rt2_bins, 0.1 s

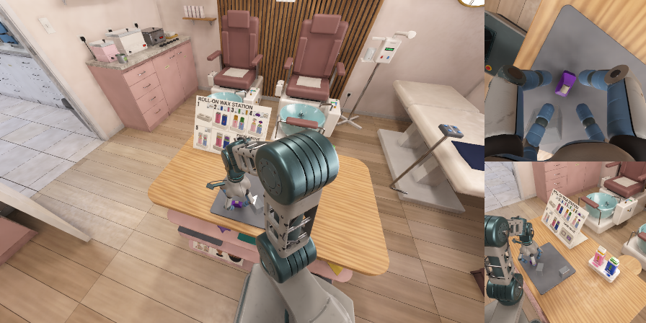R 360 326 920, 0 0 -100, 98 -20 0, 59, tips 0 -40 158, 40 0 158, 0 39 157, -39 0 158. Base. Camera 15 188 1566, 64 21 -74, 31 -95 0

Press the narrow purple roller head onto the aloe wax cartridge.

0 128 128 122 128 128 128 160 128 128 128 128 128 128 128 128 128 128 128 128 128 128 128
